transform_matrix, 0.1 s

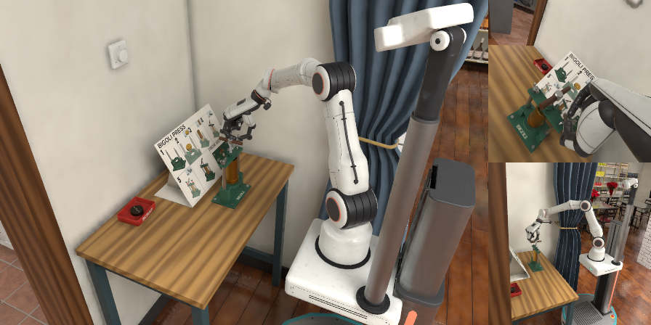R 584 -316 1083, 1 1 -100, 94 34 1, 3, tips 25 47 155, 26 80 156, 9 64 89, -14 61 79, -31 60 72. Base. Camera -30 911 1889, 36 -75 -55, -90 -43 0
matrix: -0.342 0.940 0.010 0.584 0.940 0.342 0.010 -0.316 0.006 0.013 -1.000 1.083; gripper: 0.003; thumb: 0.025 0.047 0.155; index: 0.026 0.080 0.156; middle: 0.009 0.064 0.089; ring: -0.014 0.061 0.079; little: -0.031 0.060 0.072
base: 0.000 0.000 0.000

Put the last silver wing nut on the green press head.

matrix: -0.342 0.940 0.011 0.584 0.940 0.341 0.009 -0.317 0.005 0.014 -1.000 1.079; gripper: 0.000; thumb: 0.026 0.051 0.153; index: 0.027 0.076 0.154; middle: 0.009 0.064 0.090; ring: -0.014 0.061 0.080; little: -0.031 0.059 0.072
